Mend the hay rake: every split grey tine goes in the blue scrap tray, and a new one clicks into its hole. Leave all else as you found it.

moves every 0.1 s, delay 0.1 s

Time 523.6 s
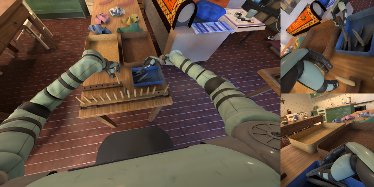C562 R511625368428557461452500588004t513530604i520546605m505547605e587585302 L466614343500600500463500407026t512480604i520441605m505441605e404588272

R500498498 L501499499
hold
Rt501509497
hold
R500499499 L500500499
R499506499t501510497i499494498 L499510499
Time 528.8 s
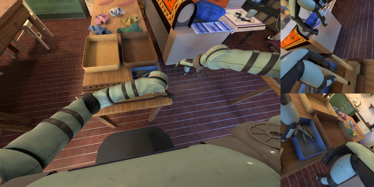C562 R561607341500600500441500581025t512520604i520558606m505558605e627539276 L535620323503600504452505413004t513469603i520452605m505453604e450591283

L498505499
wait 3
R499498499
hold
L499498499t501488496i498509496
hold
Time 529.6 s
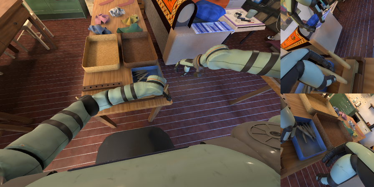C562 R561607341500600500441500581025t512520604i520558606m505558605e627540276 L535623323505600506452508413004t513469603i520452605m505453604e449593282

L499498499
hold
hold
L499503499
L499509499
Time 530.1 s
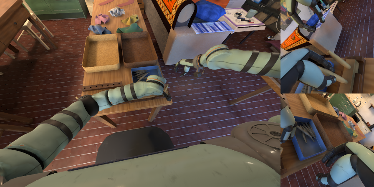C562 R561607341500600500441500581025t512520604i520558606m505558605e627540276 L534623323505600506452508413004t512470604i520453605m504453604e449593282

L499511499
L499510499
L499506499
Lm500504499
L499499499
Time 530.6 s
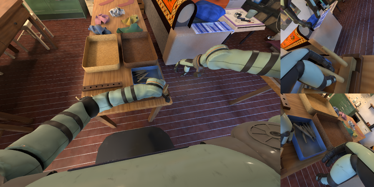C562 R561607341500600500441500581025t512520604i520558606m505558605e627540276 L534627324506600506452508413004t512469604i520453605m504454604e449595281

L499495499
L499495499
hold
hold
L499497498
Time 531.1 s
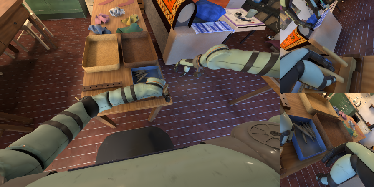C562 R561607341500600500441500581025t512520604i520558606m505558605e627539276 L534626323505600506452508413004t512469604i520452605m504454605e449594280

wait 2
Lt502491497i499507497
L499498499t501497499i500502499m500501499
L499499499t500501500i500499500m500499500
L499497499t500501500i499499500m500498500
L499484499t500502500i499498500m500498500
